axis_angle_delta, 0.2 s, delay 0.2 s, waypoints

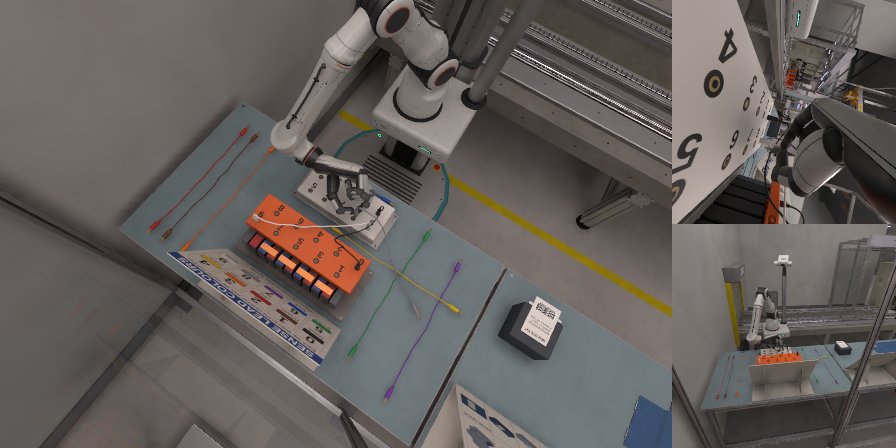R 535 45 102, 59 71 -38, -75 66 8, 0, tips 26 52 155, 27 78 157, 9 63 91, -15 60 81, -31 59 74. Base. Camera 942 165 1113, -32 -14 -94, -54 84 5

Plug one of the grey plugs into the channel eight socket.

position: -0.1 0.2 -1.8; rotation: 0.99 -0.16 -0.02 0.3; gripper: 0.0; thumb: 0.1 0.8 -0.4; index: 0.1 -0.8 -0.4; middle: 0.0 0.1 -0.2; ring: 0.0 0.1 -0.2; little: 0.0 0.0 -0.1
base: 0.0 0.0 0.0
